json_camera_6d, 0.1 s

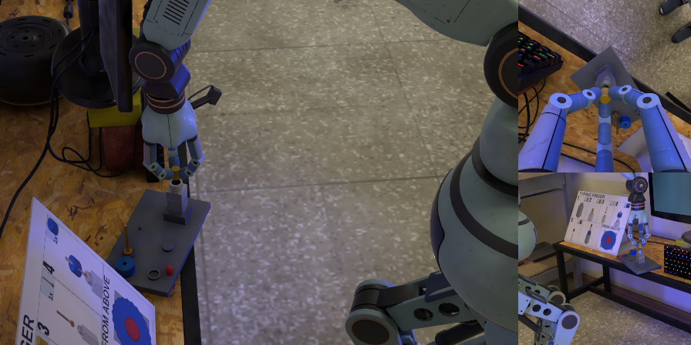R -142 -6 1453, 1 69 72, 14 71 -69, 10, tips 0 -13 147, 12 7 146, -10 6 146. Camera 1102, 2 -74 -67
{"arm": {"position": [-0.142, -0.006, 1.453], "rotation": [0.990, -0.110, 0.087, 0.139, 0.713, -0.687], "gripper": 0.010, "thumb": [0.000, -0.013, 0.147], "index": [0.012, 0.007, 0.146], "middle": [-0.010, 0.006, 0.146]}}

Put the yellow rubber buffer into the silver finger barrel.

{"arm": {"position": [-0.143, -0.005, 1.454], "rotation": [0.990, -0.110, 0.087, 0.139, 0.713, -0.687], "gripper": 0.000, "thumb": [0.000, -0.006, 0.144], "index": [0.004, 0.002, 0.143], "middle": [-0.003, 0.001, 0.142]}}
